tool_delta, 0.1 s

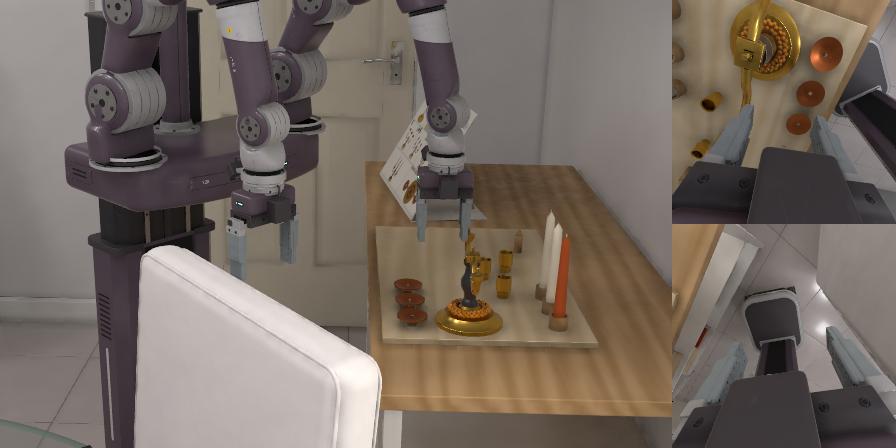R -105 555 1460, 0 100 0, -70 0 -71, 94. L 206 587 1711, 0 100 0, -100 0 -7, 68. Base. Camera 751, 1 32 95, 100 -2 0

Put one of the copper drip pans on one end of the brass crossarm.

R501500500 L492536538499500489505 B500500500
